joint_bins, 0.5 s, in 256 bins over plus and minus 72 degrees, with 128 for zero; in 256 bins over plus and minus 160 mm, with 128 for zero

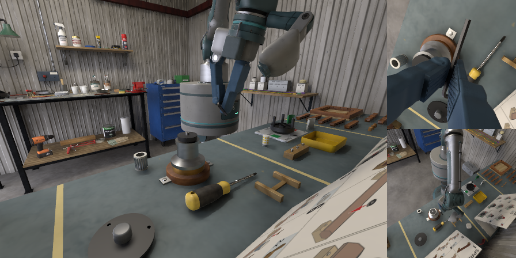R joints 39 46 85 -15 59 51, 459 -418 1033, -26 -8 -96, 95 14 -27, 4. Torso joints 305. Base. Camera 709 -718 1103, -73 61 -30, 65 76 -1

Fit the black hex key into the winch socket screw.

121 145 117 89 165 134 0 128 128 128 128
